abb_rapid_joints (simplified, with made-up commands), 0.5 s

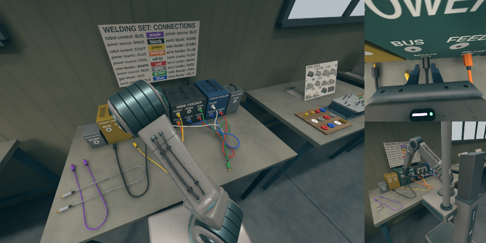R joints -42 34 -24 109 16 11 6, 615 199 76, 50 4 -87, 7 -100 0, 29. Torso joints 513. Base. Camera 3 126 681, 71 -21 -67, -29 -96 0
MoveAbsJ [-41.9,33.9,-24.0,109.0,15.6,11.5,6.2], v10, fine, tool0;
g_MoveTo 28.6;
Set_torso [513.1];
Set_base [0.0,0.0,0.0];

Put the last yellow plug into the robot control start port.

MoveAbsJ [-33.4,30.6,-9.2,112.5,12.7,7.0,-5.5], v150, fine, tool0;
